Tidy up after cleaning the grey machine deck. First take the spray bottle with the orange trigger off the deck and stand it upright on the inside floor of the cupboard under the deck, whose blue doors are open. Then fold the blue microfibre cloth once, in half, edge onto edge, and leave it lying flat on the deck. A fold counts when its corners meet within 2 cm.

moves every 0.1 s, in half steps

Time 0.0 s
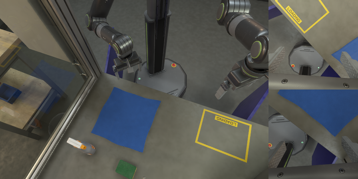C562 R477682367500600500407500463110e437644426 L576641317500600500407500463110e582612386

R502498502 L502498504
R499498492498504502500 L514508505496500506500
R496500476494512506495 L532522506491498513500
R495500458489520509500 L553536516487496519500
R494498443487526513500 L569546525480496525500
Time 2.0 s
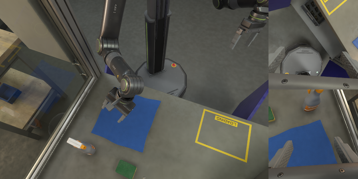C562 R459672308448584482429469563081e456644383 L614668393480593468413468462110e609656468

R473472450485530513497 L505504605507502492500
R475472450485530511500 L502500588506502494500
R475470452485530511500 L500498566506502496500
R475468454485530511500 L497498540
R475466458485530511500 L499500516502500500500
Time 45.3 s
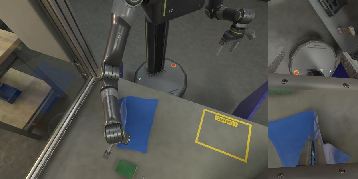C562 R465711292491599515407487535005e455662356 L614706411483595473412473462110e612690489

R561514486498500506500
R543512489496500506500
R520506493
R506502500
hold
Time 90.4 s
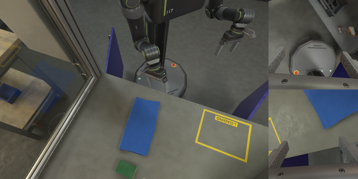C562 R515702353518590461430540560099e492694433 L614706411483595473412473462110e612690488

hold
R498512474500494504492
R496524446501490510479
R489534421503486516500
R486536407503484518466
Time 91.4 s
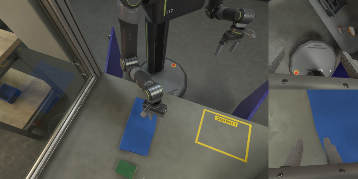C562 R508717312503596472412516545040e475690391 L614706411483595473412473462110e612690489

R473522400511486511500
R469520402511488509500
R466518404512490507500
R466514408510490507500
R468510414510490505500
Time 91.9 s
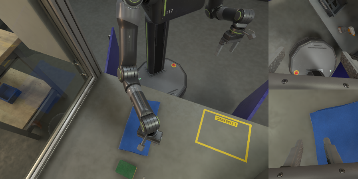C562 R499723285498599484407504537040e476676365 L614706411483595473412473462110e611690489

R472506432508492503500
R479502454504494502500
R489500479
hold
R500498502
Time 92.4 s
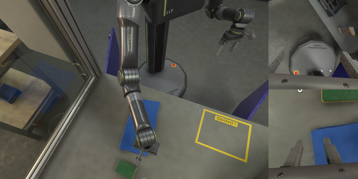C562 R496723276498599487406502534040e478666354 L614706411483595473412473462110e611690489

R500498502500500500500
hold
R500502502
R500522506502498496500
R501544508503498490500
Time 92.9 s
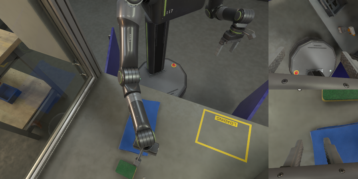C562 R496727276500599488406504533040e478666354 L614706411483595473412473462110e611690489

R501550508503498490500
R499546508502498494500
R502538504
R502530504
R500514502
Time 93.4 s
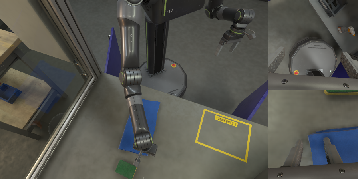C562 R496738277504599490406507533040e481665353 L614706411483595473412473462110e611690489

R500502502
hold
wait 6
R498498504500500500490
R494498506
R490498505500500500480
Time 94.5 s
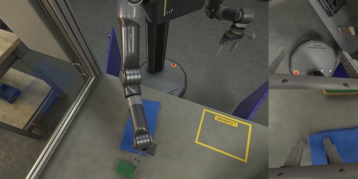C562 R495739277504599490406507533036e480666353 L614706411483595473412473462110e611690489

R490498505
R492498505500500500481
R491500507
R489504507500500500495
R490508505500500500495
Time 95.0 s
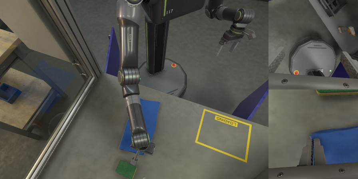C562 R493739278504599490406507533003e478667354 L614706411483595473412473462110e611690489

R492508503
R496508504
hold
R498508504
hold
hold
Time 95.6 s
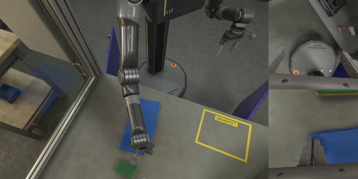C562 R492740278504599490406507532003e478666354 L614706411483595473412473462110e611690489

R494490506504500500500
R489472509508500503500
R481460513510500507500
R479454517511500509500
R479462517512500507500
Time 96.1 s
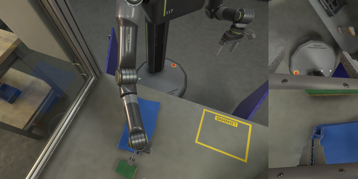C562 R488731281499600498406500533002e475666354 L614706411483595473412473462110e611690489

R481472513510500507500
R489484509
R498492504
hold
hold
R489480513508504501500
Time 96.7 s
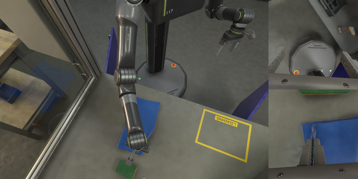C562 R486729282497600501406497533002e474665353 L614706411483595473412473462110e612690489

R476462524516506499500
R466458526518506501500
R464472522516506505500
R482506503504502504500
R501540486492500503500
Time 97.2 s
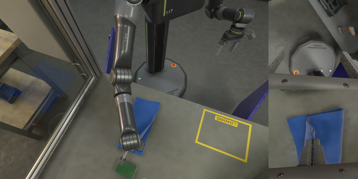C562 R479723286495599513407491536002e470662351 L614706411483595473412473462110e611690489

R515554479486500503500
R520550477484500503500
R523544482488498503500
R521534487492498503500
R515518493494500504500
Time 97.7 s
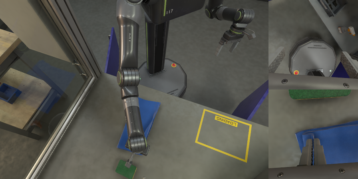C562 R484736280492600502407492536002e479661349 L614706411483595473412473462110e611690489

hold
hold
hold
hold
R506480500
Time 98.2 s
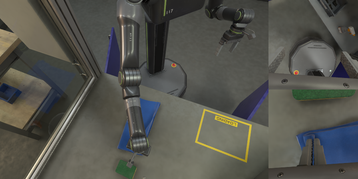C562 R485737280491600501407492537002e480661349 L614706411483595473412473462110e611690489

R512462499
R512450501502498502500
R506446506504498502500
R497444510506500504500
R491448515506502504500
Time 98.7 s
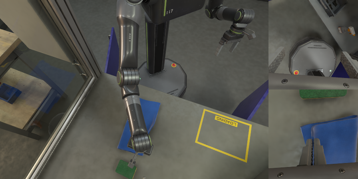C562 R486725280489599503407489536002e478662350 L614706411483595473412473462110e611690489

R489456515504502504500
R489466515504500502500
R493482510
R498494504502500500500
hold
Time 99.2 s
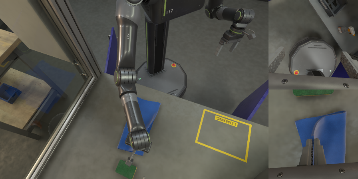C562 R484718283488599506408486536002e475663351 L614706411483595473412473462110e611690489

hold
hold
hold
R489490507498500500500
R477484510498500498500
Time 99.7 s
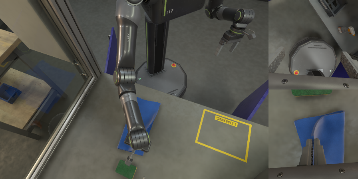C562 R483716283488599506408487536002e474663352 L614706411483595473412473462110e611690489

R473484510496500496500
R477490510
R487494507
R498496504
hold
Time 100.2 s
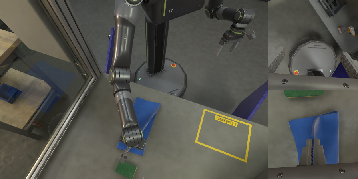C562 R479715285490599504407489536002e468664354 L614706411483595473412473462110e611690489

hold
R504520494498500504500
R509544487495500510500
R517552483493500512500
R525550480493500514500
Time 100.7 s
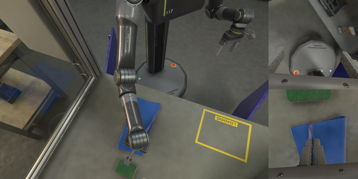C562 R481723282484599502408485537002e474664353 L614706411483595473412473462110e611690489

R529550480491498513500
R529548484489496513500
R525542488491496511500
R521534491491496509500
R512518497494496506500
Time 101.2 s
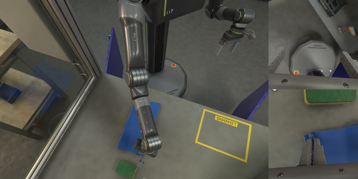C562 R489736277473596494409477535002e488661349 L614706411483595473412473462110e611690489

hold
hold
hold
R500498504500500500519
hold
hold
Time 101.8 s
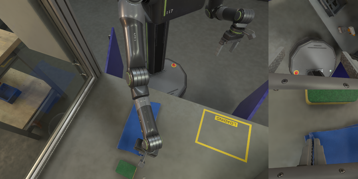C562 R489736277473596493409477535002e489662349 L614706411483595473412473462110e611690489

hold
hold
hold
R500496502500500500510
R508484499
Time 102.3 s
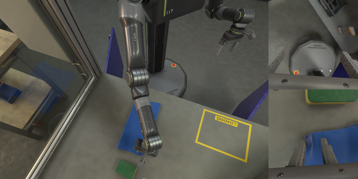C562 R489736277473596493409477535032e489661349 L614706411483595473412473462110e611690489

R522464493500500500515
R526448502
R519440521498498500500
R513444543496496500514
R520460567494494500500
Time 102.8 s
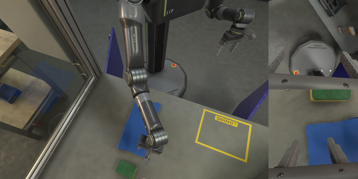C562 R494723280473596491409477534060e486668355 L614706411483595473412473462110e611690489

R524474586492492497513
R526480596490492495500
R523480598490494493512
R523480600490494493500
R521480600491494491512
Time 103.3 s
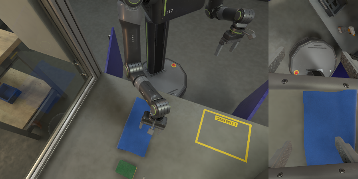C562 R501717305479596480406485529085e482685379 L614706411483595473412473462110e612690489

R517478599491494489500
R515478599491494487500
R515478599493496487500
R513478599493496485500
R513478601495498484500
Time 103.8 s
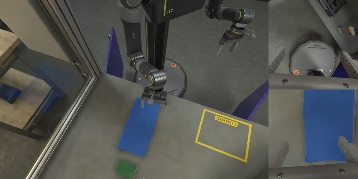C562 R506711331491595471403499525098e484694405 L614706411483595473412473462110e611690489

R511478601495498484500
R510476595497500484500
R506476583497500486500
R504480562499500490500
R501486542498502494500
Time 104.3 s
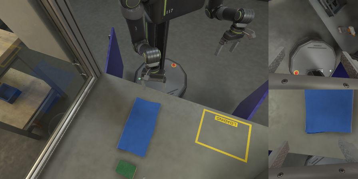C562 R509704355505594467404513524098e491694430 L614706411483595473412473462110e612690488

R499494520500502496500
R498498506
hold
hold
hold
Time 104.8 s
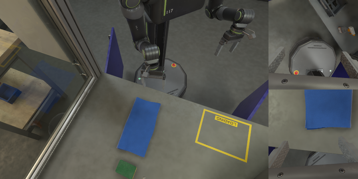C562 R509703357506594467404515525098e492694433 L614706411483595473412473462110e612690488

hold
R498500502
R498502500
hold
hold
hold
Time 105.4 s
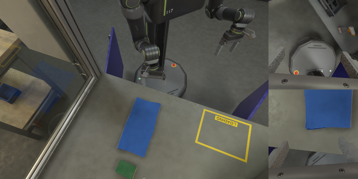C562 R509704357506594467404515525098e492694433 L614706411483595473412473462110e612690488

hold
hold
hold
hold
hold
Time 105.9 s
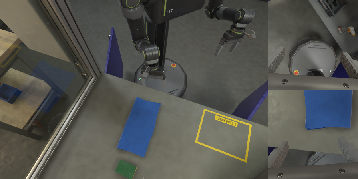C562 R509704357506594467404515525098e492694433 L614706411483595473412473462110e612690489

done
